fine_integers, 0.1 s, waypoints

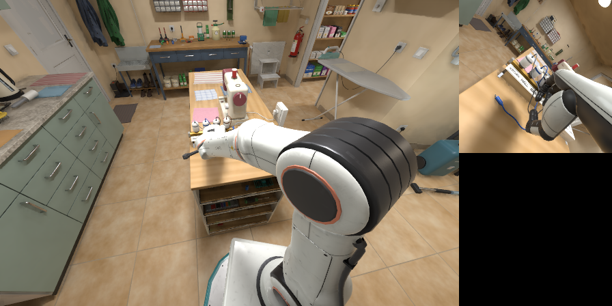R 588 332 106, 36 -12 -93, 89 36 29, 12, tips 25 43 155, 25 91 157, 9 61 105, -14 57 94, -30 56 84. Camera 19 170 686, 67 10 -74, 16 -99 0
58827,33222,10559,15890,22625,1482,1197,2476,4278,15477,2466,9087,15654,866,6125,10533,-1386,5707,9357,-2988,5577,8439

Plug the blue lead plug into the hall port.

58676,34142,9627,16751,22910,1590,1189,2531,4309,15465,2494,9069,15645,845,6156,10508,-1390,5698,9353,-2958,5582,8448
